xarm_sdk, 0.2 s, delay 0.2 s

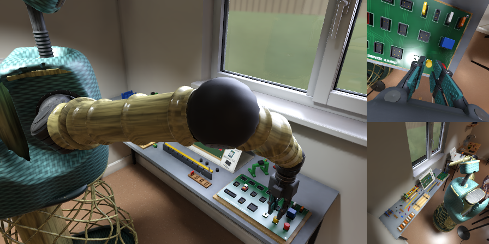R 709 -467 819, 0 0 -100, 38 -93 0, 21. Base. Camera 166 -936 1515, 32 82 -47, 93 -37 -1
arm.set_servo_cartesian([708.6, -467.0, 819.1, 179.8, -0.1, 22.3])
arm.set_gripper_position(157)
base.move(0.0, 0.0, 0.0)

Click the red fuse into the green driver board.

arm.set_servo_cartesian([674.5, -398.0, 862.7, 179.8, 0.1, 22.3])
arm.set_gripper_position(132)
